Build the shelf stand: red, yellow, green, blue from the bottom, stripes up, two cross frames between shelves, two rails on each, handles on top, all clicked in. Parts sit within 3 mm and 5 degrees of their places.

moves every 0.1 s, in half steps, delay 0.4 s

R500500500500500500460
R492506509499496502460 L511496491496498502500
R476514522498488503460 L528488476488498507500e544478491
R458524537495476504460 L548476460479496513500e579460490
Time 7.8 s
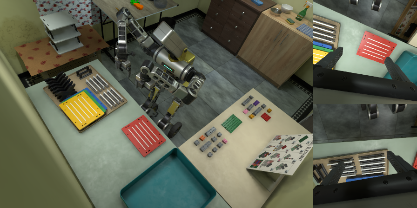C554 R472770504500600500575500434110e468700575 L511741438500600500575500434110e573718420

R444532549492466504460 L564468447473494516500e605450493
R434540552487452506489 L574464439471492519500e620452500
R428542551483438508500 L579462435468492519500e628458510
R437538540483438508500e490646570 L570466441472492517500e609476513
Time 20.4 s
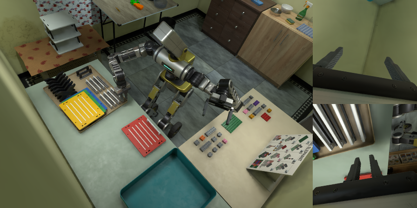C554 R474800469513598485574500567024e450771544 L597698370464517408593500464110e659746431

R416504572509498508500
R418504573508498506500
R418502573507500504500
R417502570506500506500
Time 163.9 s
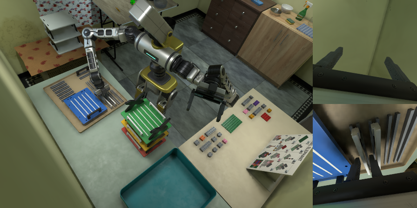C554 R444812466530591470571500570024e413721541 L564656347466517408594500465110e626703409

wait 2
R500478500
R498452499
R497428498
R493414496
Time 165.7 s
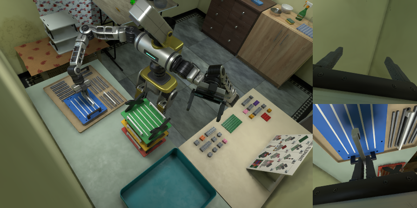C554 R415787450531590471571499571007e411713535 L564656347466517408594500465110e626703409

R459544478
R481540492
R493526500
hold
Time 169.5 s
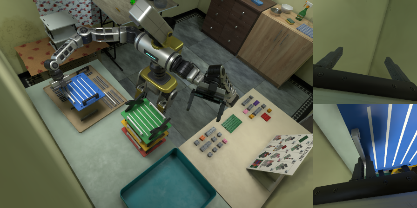C554 R393761438529591470572500570007e412705517 L564656347466517408594500465110e625703409

R576434464501502498500e509466487
R587452459e509474482
R592462455498502499500e510476478
R595470455e513478470
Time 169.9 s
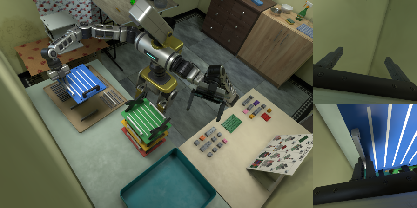C554 R399740436529591470572500570007e413696517 L564656347466517408594500465110e626703409

R596470456501502498500e516478465
R596470456501502498500e519478457
R595470455e523476455
R595472455e527474453
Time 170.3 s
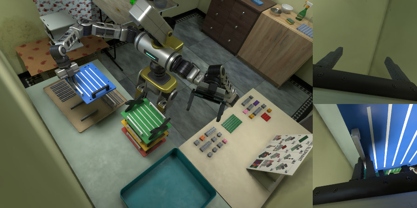C554 R416728427528591470573500569007e415689514 L564656347466517408594500465110e626703409

R596470456501502498500e532474449
R596470456e537474448
R596470453498502499500e543472447
R595472455498502499500
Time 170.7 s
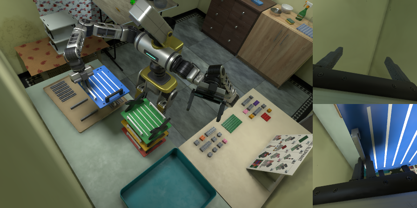C554 R437722418528591469574500568007e419684505 L564656347466517408594500465110e626703409

R596472456
R596472456501502498500
R595470455e565478445
R595470455e571478447
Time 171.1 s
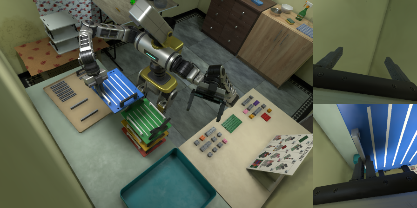C554 R457716408528591469575500567007e427678494 L564656347466517408594500465110e626703409

R595478455498502499500e575486449
R591500457e570498453
R579524464500502500500
R553546475
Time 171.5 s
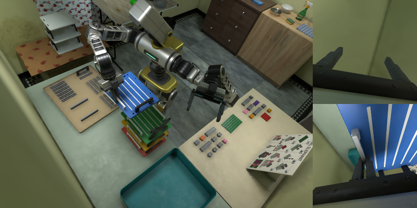C554 R478710398527591469576500565007e439674482 L564656347466517408594500465110e626703409

R527558489
R508550496499500497500
R500534500
R499516502
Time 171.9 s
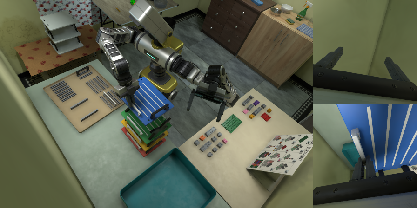C554 R497710389526591468576500564007e454673472 L564656347466517408594500465110e626703409

hold
R500498500501500498500
hold
hold
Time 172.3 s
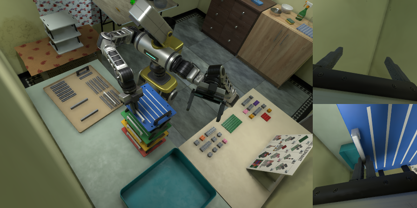C554 R500720387527591468577500564007e454677470 L564656347466517408594500465110e626703409

R501510503
R501522503501500498500e494504501
R501528503
R502526501
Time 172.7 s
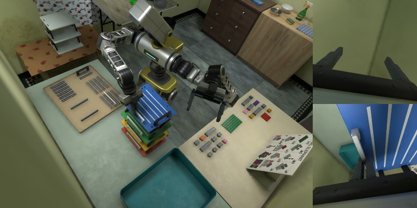C554 R501721387527591468577500564007e454678469 L564656347466517408594500465110e626703409

R502522501
R500518500501500498500
R499514502
R499510502
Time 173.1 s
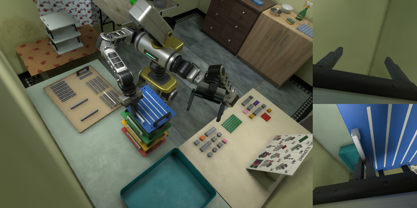C554 R501725388527591468577500564007e453679469 L564656347466517408594500465110e626703409

R500508500
R500508500
R500508500
R500508500
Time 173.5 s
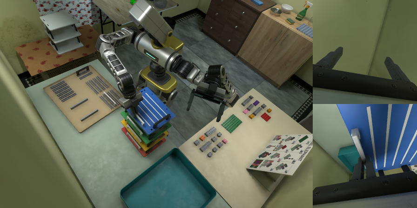C554 R501729388527591468577499564007e452681469 L564656347466517408594500465110e626703409

R500508500
R502506501
R499504502
hold
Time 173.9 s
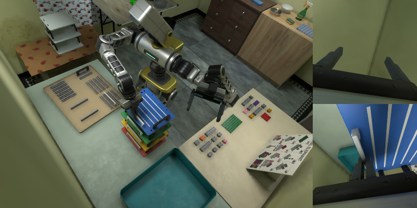C554 R501731388527591468577499564007e452682469 L564656347466517408594500465110e626703409

hold
R500498500
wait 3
R500500500500500500517
hold
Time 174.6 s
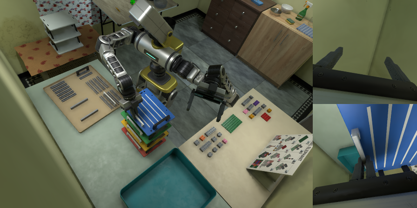C554 R501733388528591468577499564007e451683469 L564656347466517408594500465110e626703409

hold
hold
R500492500
R499474502
R492452504
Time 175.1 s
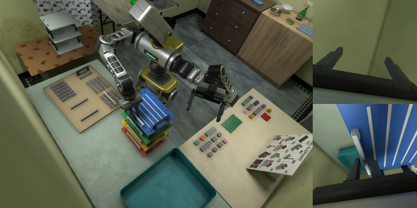C554 R501732388528591468577499564024e452683469 L564656347466517408594500465110e626703409

R473434508
R450440515
R423472521e456488533
R409510526e441506538
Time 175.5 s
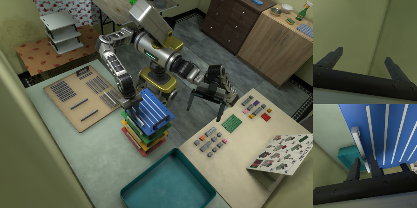C554 R500729388528591468577499564024e452682469 L564656347466517408594500465110e626703409

R403532527500498500500e437518540
R406542526e440526539
R409544526e446528538
R407546527e450530539
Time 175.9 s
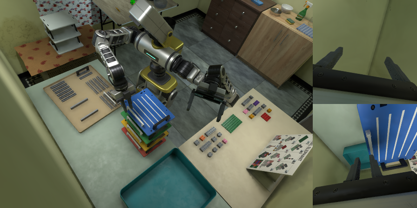C554 R488720391528591468577499564024e447678474 L564656347466517408594500465110e626703409

R408546530502498501500e455530542
R412548535e458530542
R417550541500498500500e457530551
R422550549500498500500e458530556
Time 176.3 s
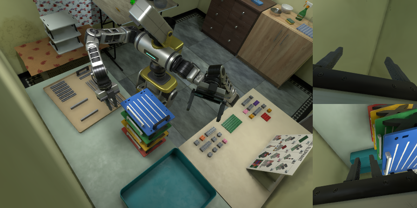C554 R468728397528591468576499565024e434683482 L564656347466517408594500465110e626703409

R430552559500496500500e460530560
R439554567e462528568
R450556575500498500500e465528575
R463554581500498500500e470524578
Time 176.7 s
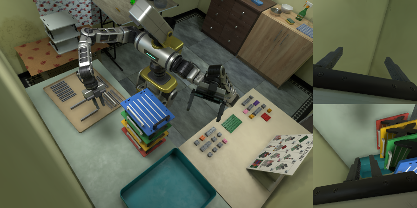C554 R449739405529591469575499566024e424689492 L564656347466517408594500465110e626703409

R476552587e476518580
R485552591500496500500e481520583
R496550593
R505548594
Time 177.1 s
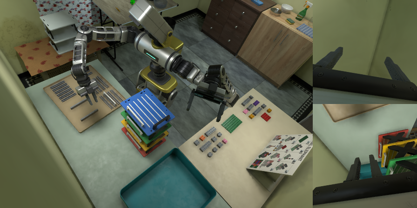C554 R437751420529590469574499567024e416695506 L564656347466517408594500465110e626703409

R513546595502498501500
R515544596
R516544595
R516546595
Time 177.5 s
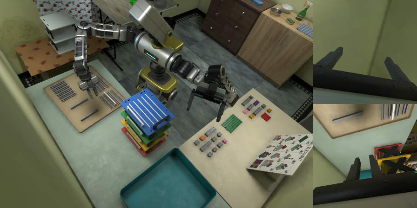C554 R435761439530590469573500569024e411700525 L564656347466517408594500465110e626703409

R517548593500498500500
R515556587
R512570575
R511580560
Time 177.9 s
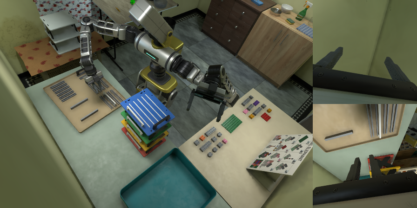C554 R438771460529591470572500569024e412704544 L564656347466517408594500465110e626703409

R508586539e503512507
R503580521
R499562509
R499540504
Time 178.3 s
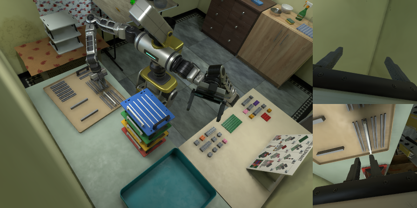C554 R441784477529591470572500570024e417708560 L564656347466517408594500465110e626703409

R500518500500500500500
hold
R500500500
hold
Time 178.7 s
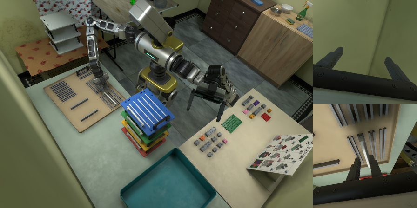C554 R441800481530591470571500570024e417711559 L564656347466517408594500465110e626703409

R502502497
R511510488
R520520480
R527526474
R526530472
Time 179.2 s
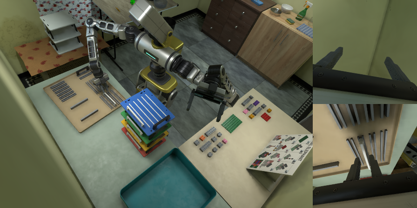C554 R441801481530591470571500570024e416712558 L564656347466517408594500465110e626703409

R524530475
R519528479
R516524484
R511518488e497508476
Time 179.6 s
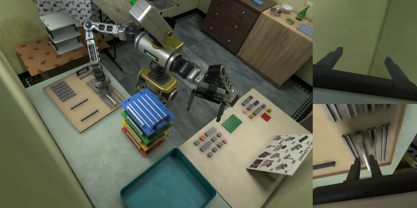C554 R446805477530591470571500570024e414715552 L564656347466517408594500465110e626703409

R506508494e497500486
hold
hold
R500500500500500500476
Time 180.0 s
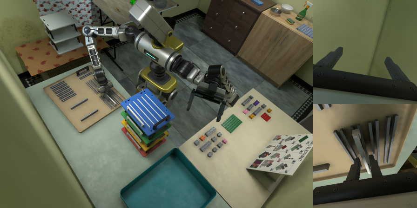C554 R450811473530591470571500570024e413719545 L564656347466517408594500465110e626703409

hold
hold
hold
hold
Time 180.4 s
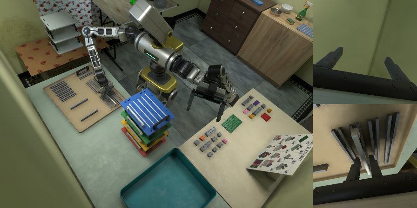C554 R450812472530591470571500570022e413719543 L564656347466517408594500465110e626703409

hold
R499476502
R499448502
R500422500
R500406500
R500394500
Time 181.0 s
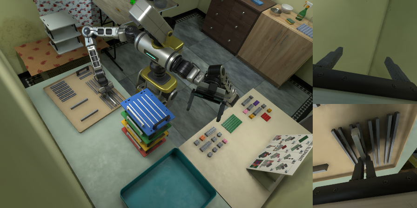C554 R450811472530591470571500570007e413719543 L564656347466517408594500465110e626703409

R501392498
R501392498
R500392500e508466527 Le501500498
R502390501e508468520
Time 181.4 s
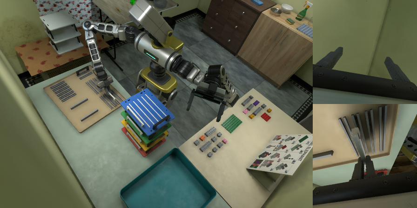C554 R450794472529591470572500570007e413713549 L564656347466517408594500465110e626703409

R501390498e506468516
R501390498
R502392494
R503394481
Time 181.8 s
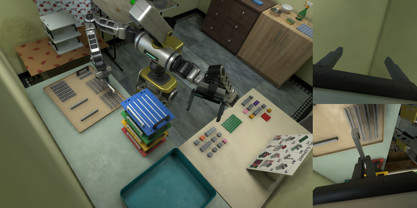C554 R450770472529591470572500570007e415706556 L564656347466517408594500465110e626703409

R507398464
R512412443
R517426425
R519446410e492450403
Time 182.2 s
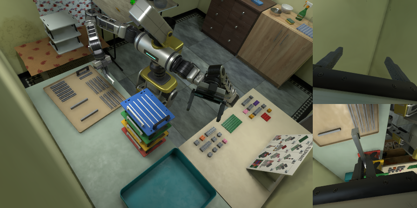C554 R450747472529591470571500570007e416700559 L564656347466517408594500465110e626703409

R520462401498502499500e500454399
R519472395
R520476393
R526478395497502501500
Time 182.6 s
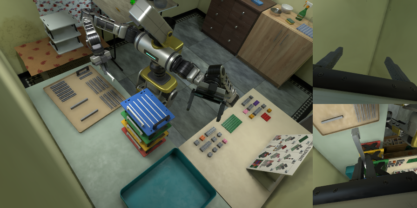C554 R453729459530591471571499570007e414691545 L564656347466517408594500465110e626703409

R533478397499504502500e530474400
R541478402e540472404
R554476408498504499500e545476410
R569474421498504499500e549478419
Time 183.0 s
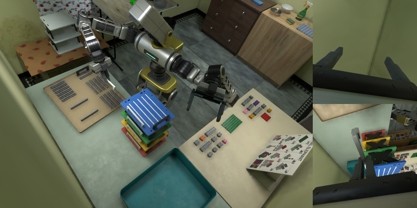C554 R458723437530591470572499570007e415683522 L564656347466517408594500465110e626703409

R581470436497504501500e553474427
R594470457497504501500e554470444
R600472473
R604474492500502500500
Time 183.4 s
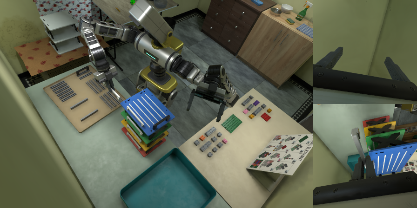C554 R468718417529591470573499568007e423678502 L564656347466517408594500465110e626703409

R606476503500502500500
R607478513500502500500e553464478
R606478518e555464482
R605482519500502500500e557468483
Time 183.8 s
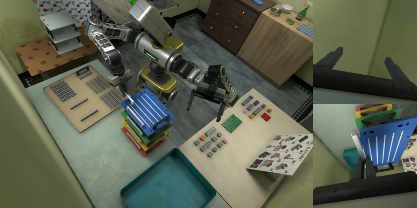C554 R488712408528591468575500566007e435672488 L564656347466517408594500465110e626703409

R605488519e558472481
R600510519e557480480
R592536518
R566564513
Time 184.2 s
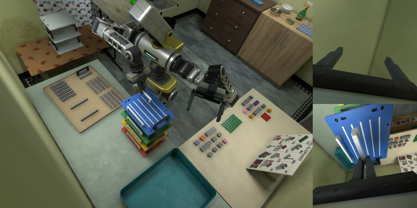C554 R511707411527591468576500565007e446665483 L564656347466517408594500465110e626703409

R538578508
R514570504
R503550502e502508494
R500526500
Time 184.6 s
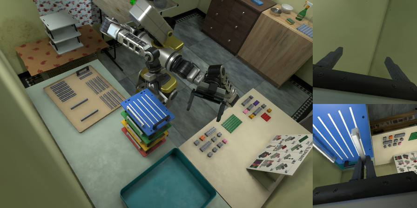C554 R533713415527591468576500565007e460661477 L564656347466517408594500465110e626703409

hold
hold
hold
R500508500
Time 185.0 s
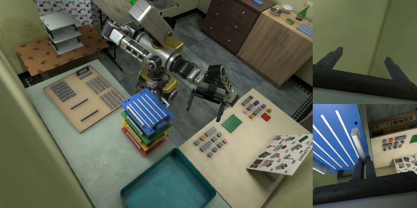C554 R534724416527591468576500565007e461663475 L564656347466517408594500465110e626703409

R500514500
R500518500
R500518500498502499500
R500516500
R500512500500500500500
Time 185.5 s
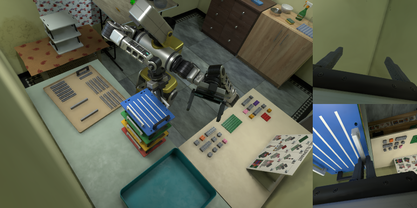C554 R534726416527591468576500565007e461664474 L564656347466517408594500465110e626703409

R500510500
R498510499
R500510500
R500512500
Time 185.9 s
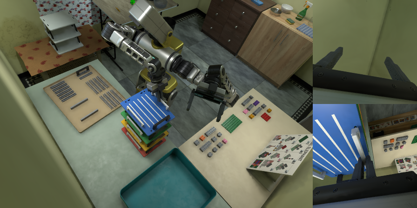C554 R534729416527590467577500564007e461664474 L564656347466517408594500465110e626703409

R500512500
R500510500
R500508500
hold
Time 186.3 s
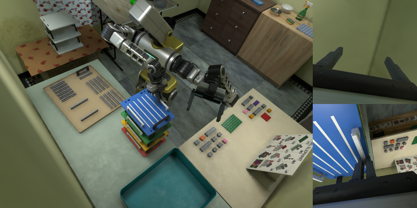C554 R534731416528591468577500564007e461665473 L564656347466517408594500465110e626703409

hold
R500500500
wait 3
R500500500500500500517
hold
hold
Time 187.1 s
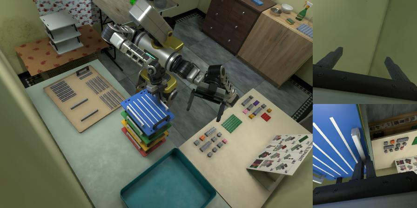C554 R534732416527591468577500564007e461666473 L564656347466517408594500465110e626703409

hold
R500492500
R498472499
R489450502
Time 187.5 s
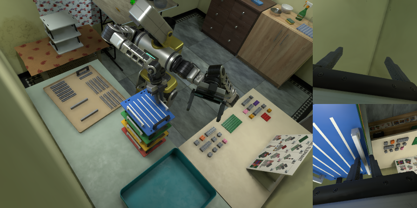C554 R534732416527591468577500564024e461666473 L564656347466517408594500465110e626703409

R469434511500502500500
R443440520502506501500e459474540
R419476532505510503500e446480548
R405514538508514506500
R401534537508516506500
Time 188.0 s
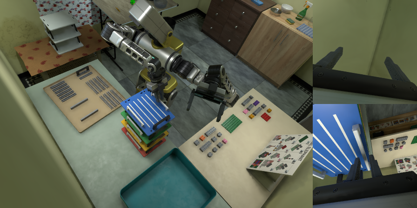C554 R534727416527591468576500564024e460665474 L564656347466517408594500465110e626703409

R401542537508516506500
R402546538508516506500e444508549
R402546538508516506500e450508551
R402544538510518507500e452512550
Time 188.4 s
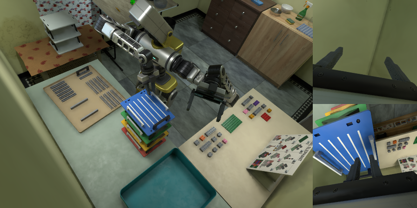C554 R518721422523592469581500559024e449661484 L564656348466517408594500465110e626704409

R401544540513520506500e455516549
R403544541514524504500e461516548
R404544544516526506500e465514549
R406544548514526507500e469516547
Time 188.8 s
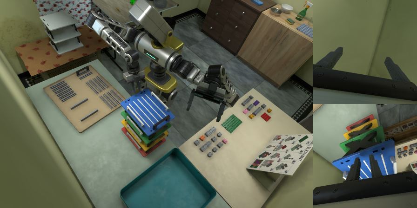C554 R497730430516594471587500549024e436663494 L564656347466517408594500465110e626703409

R407544549516528506500e471516548
R410546553518530505500e473516547
R412544557519532503500e475520546
R414544561519532503500e476522547
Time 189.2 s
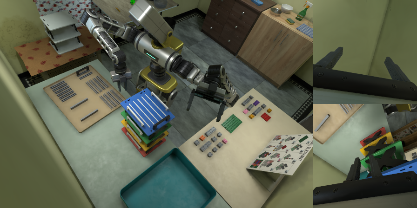C554 R476740439509597479594499533024e427667505 L564656347466517408594500465110e626703409

R416544564521534502500e479524546
R420546567521534502500e473544552
R423544569520532499500e468562558
R424544572518532498500e475562560
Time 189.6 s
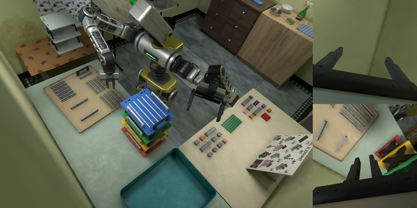C554 R457749450502599490599499512024e421671515 L564656347466517408594500465110e626703409

R427544574518532498500e482558560
R432544577519532496500e487560563
R435544579518530495500e493558560
R437544581517528497500
